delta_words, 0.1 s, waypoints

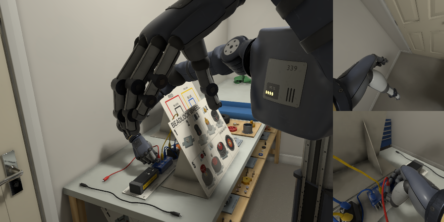R -54 557 1048, 63 77 5, 12 -3 -99, 2, tips 19 34 106, 18 57 107, 7 45 63, -10 43 56, -22 42 51. L 3 98 311, 0 100 0, 89 0 45, 96, tips 15 12 123, 21 -106 124, 4 -106 125, -13 -107 122, -28 -104 102. Camera 600, -1 31 95, 100 4 0

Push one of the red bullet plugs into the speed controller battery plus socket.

R right 2 down 4 tipnear 1 close 2t501516491i504482488m500500500r501500500l501499500 L away 1 tipaway 0
